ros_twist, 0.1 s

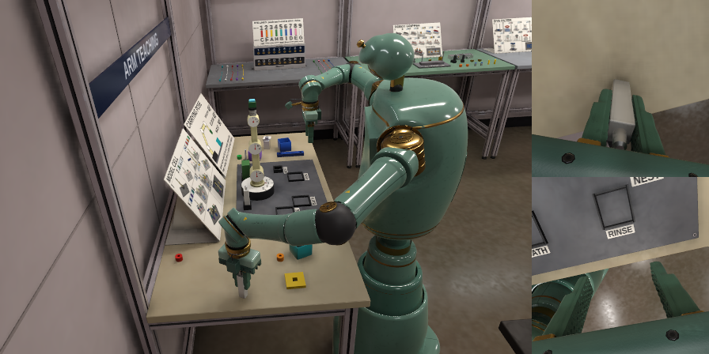R 333 -299 1056, 1 0 -100, 20 -98 0, 63. L 479 398 900, -1 0 -100, -95 31 1, 20. Base. Camera 240 1206 1727, 16 -85 -50, -99 -16 -5

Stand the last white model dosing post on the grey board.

right_twist: {linear: {x: 0.000, y: 0.000, z: 0.000}, angular: {x: 0.00, y: 0.00, z: 0.00}}
right_gripper: {position: 0.063}
left_twist: {linear: {x: 0.004, y: -0.026, z: 0.035}, angular: {x: 0.00, y: 0.00, z: 0.00}}
left_gripper: {position: 0.011}
cmd_vel: {linear: {x: 0.000, y: 0.000}, angular: {z: 0.00}}
